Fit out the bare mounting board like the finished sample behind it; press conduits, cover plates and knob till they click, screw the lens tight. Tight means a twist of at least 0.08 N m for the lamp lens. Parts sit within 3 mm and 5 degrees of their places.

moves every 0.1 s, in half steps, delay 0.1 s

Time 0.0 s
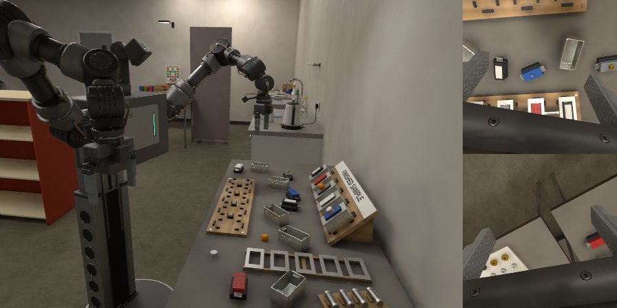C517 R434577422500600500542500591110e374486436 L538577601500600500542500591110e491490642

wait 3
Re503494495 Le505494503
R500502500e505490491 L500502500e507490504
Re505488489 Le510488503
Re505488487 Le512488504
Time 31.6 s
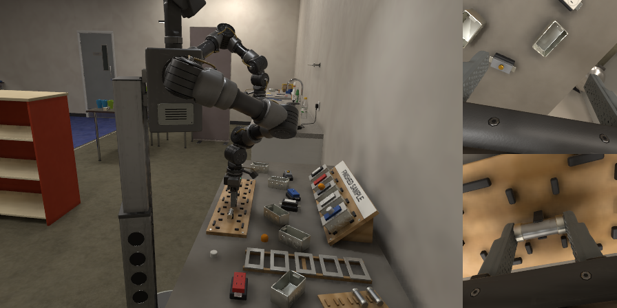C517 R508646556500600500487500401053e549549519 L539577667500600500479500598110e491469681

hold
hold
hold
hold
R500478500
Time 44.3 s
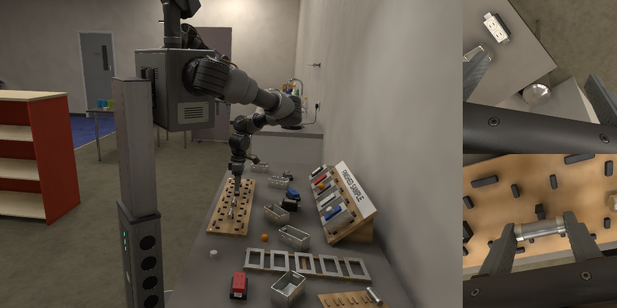C517 R512640583500600500487500401053e559545553 L490577695500600500446500584110e440469691

hold
R498508499
R498518499
R498522499
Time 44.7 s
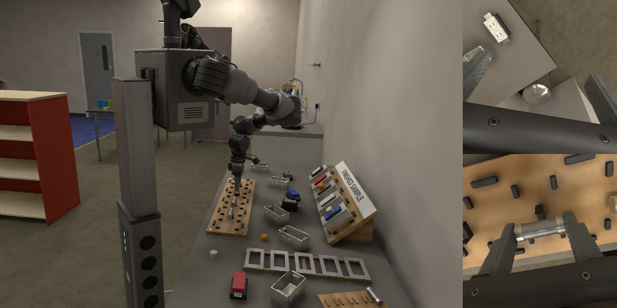C517 R512641583500600500487500401053e559546553 L490577695500600500446500584110e440469691

R500520500
R500518500
R498516499
hold
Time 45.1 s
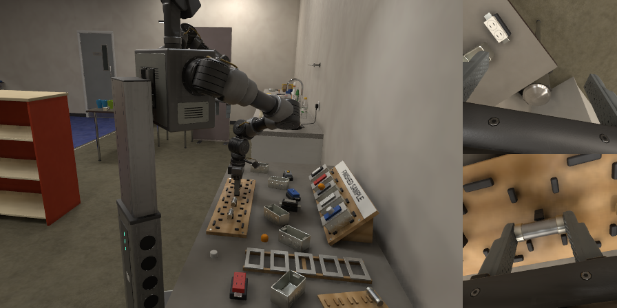C517 R512645583500600500487500401053e558549553 L490577695500600500446500584110e440469691

R500502500
hold
hold
R500500500
hold
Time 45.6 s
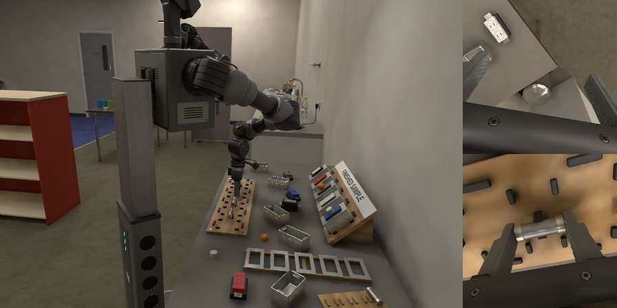C517 R512646583500600500487500401053e557549553 L490577695500600500446500584110e440469691

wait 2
R500500500500500500517
hold
R500502500
hold
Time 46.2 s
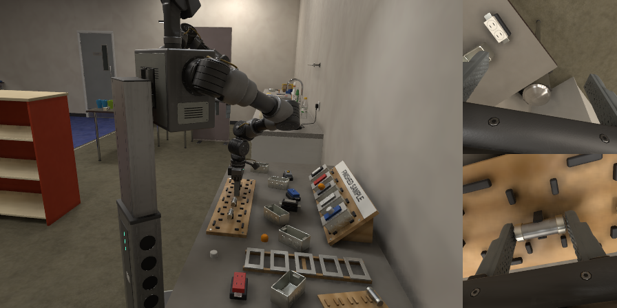C517 R512646583500600500487500401064e558549553 L490577695500600500446500584110e440469691

hold
hold
R500474500
R503448495
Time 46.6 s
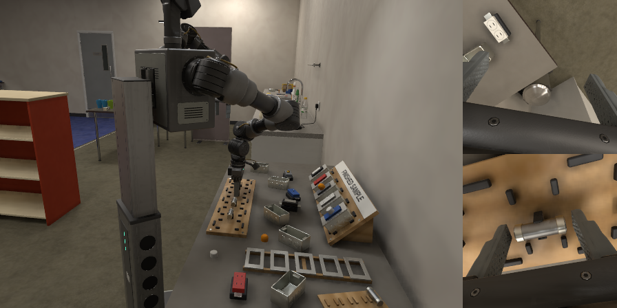C517 R512646583500600500487500401070e557549553 L490577695500600500446500584110e440469691

R517430471500498500500
R535434441500496500500
R549452417500494500500
R557476403
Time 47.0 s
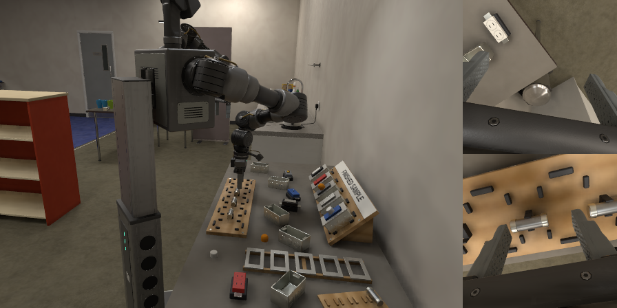C517 R516633576500600501488501401070e563541549 L490577695500600500446500584110e440469691

R560494396497496501500e555482398
R560500396499494502500
R558502397500494500500
R558504397500496500500
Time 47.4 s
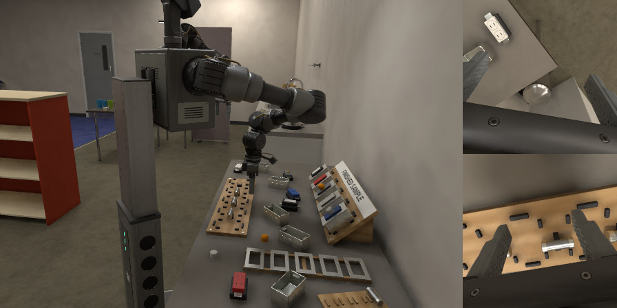C517 R528631555500600500492500400070e574537529 L490577695500600500446500584110e440469691

R559504395498496499500
R558504397500494500500
R560506396500494500500e504478349
R558506400500496500500
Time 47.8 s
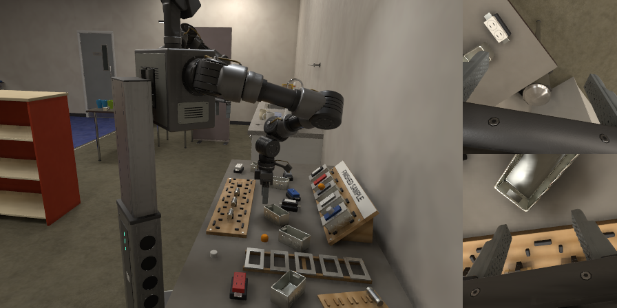C517 R540632534500600500496500400070e579535499 L490577695500600500446500584110e440469691

R559506398500496500500
R558504400500496500500
R558504400500494500500
R561504399500494500500e453470381
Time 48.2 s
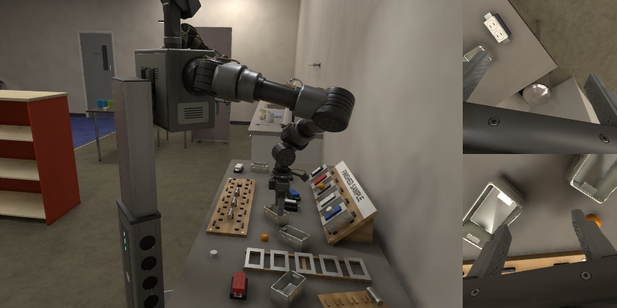C517 R551633513499600500499500400070e575530469 L490577695500600500446500584110e440469691

R562504397500494500500e450468396
R561504399
R558504400500496500500
R559504398500494500500
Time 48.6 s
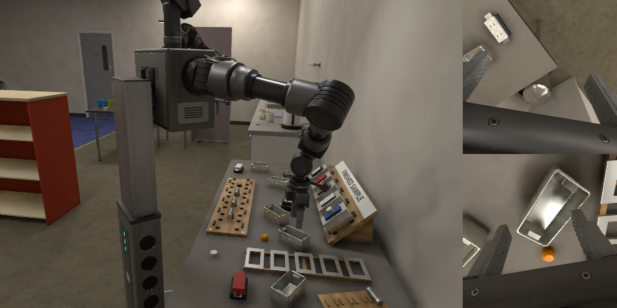C517 R564634492499600500502500400070e565524447 L490577695500600500446500584110e440469691

R559504398
R560504396499496497500
R560504396499494497500
R559504398
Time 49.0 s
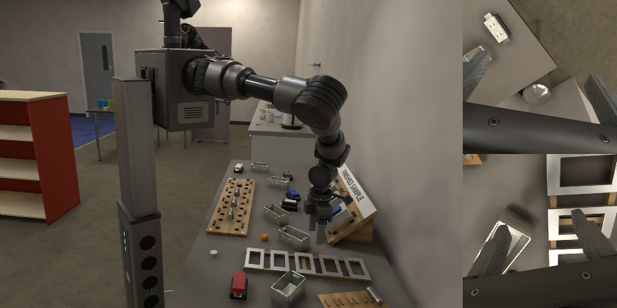C517 R575635471500600500506500400070e555521435 L490577695500600500446500584110e440469691

R558504400500496500500
R560504401500496500500
R563504400500494500500
R563504400498494499500
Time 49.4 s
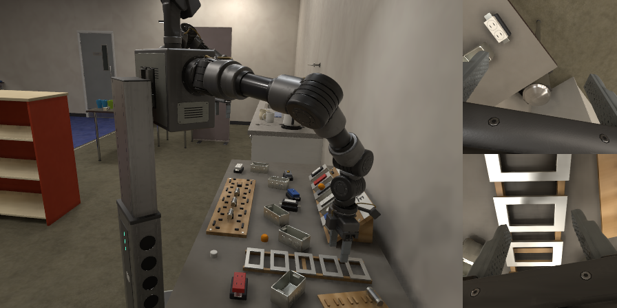C517 R587636450499600500509500400070e551520431 L490577695500600500446500584110e440469691

R558506404
R554510409498496499500
R547514421
R537518441500496500500
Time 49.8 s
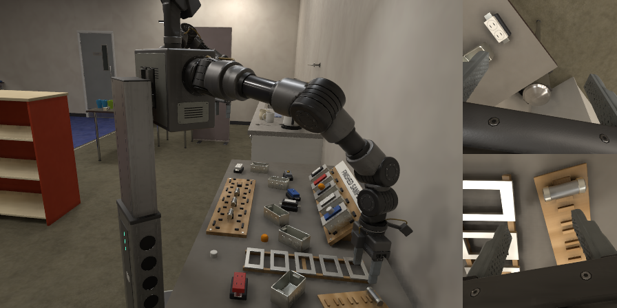C517 R599638431499600500513500401070e553523434 L490577695500600500446500584110e440469691

R524522463
R511524483
R502516496
R500506500499500497500
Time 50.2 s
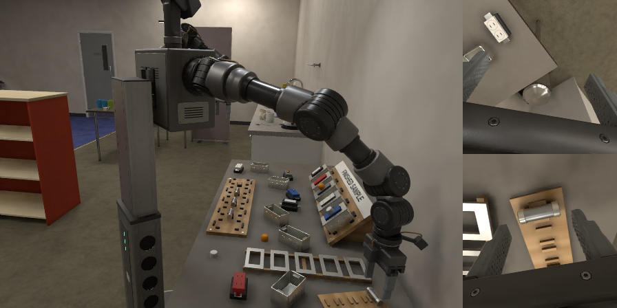C517 R603642424499600500514501401070e558529439 L490577695500600500446500584110e440469691

hold
hold
hold
R499516502
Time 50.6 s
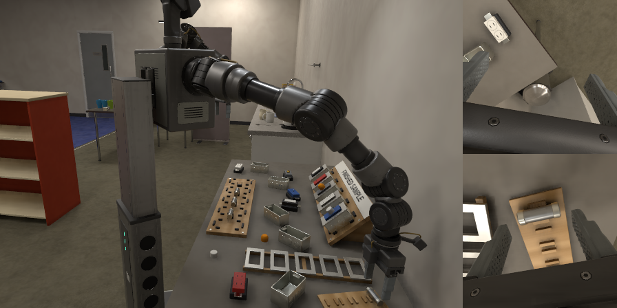C517 R603642424500600500514500401070e557530439 L490577695500600500446500584110e440469691

R498532504500498500500
R499540502
R500536500
R500524500
